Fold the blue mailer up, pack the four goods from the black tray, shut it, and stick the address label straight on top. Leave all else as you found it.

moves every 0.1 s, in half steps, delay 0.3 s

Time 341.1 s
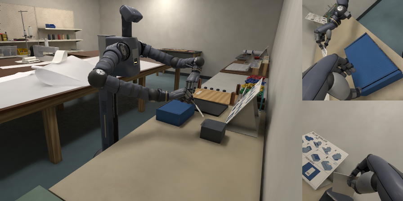C520 R562592510581559495559419493000t515542624i516554625m507545565r490542558l479542552e439557486 L572597573500600500552500585040t515480624i521426625m504426625r487425622l473423609e558562663

R444498581514510493500t502511496i502490496
R451500583516510492500i502489496
R460500580516510490500
R473500575518512490500
R482500570518514490500
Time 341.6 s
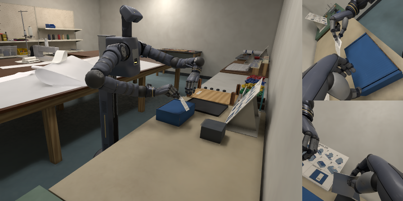C520 R545592531584555494552418479000t516543624i517554625m507545563r490543556l478542551e436559486 L572597573500600500552500585040t515480624i521426625m504426625r487425622l473423609e558562663

R490500561516512490500t502509497i501491497
R495500546513510493500t501505498i500496498
R498500524507506495500t501504499i500497499m500500501
R501500508t502504499r500499501l500500501
Rm500500501
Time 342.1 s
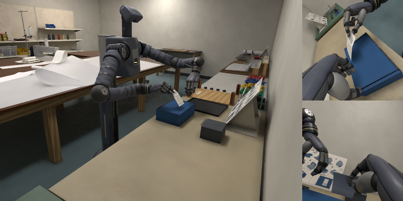C520 R539591549587548492541418461000t516543624i516554625m507545563r490543556l478542551e438581497 L572597573500600500552500585040t515480624i521426625m504426625r487425622l473423609e558562663

Rm500500501
R500502500
R506512498497500497500
R510524499492500494500
R512532498489500493500
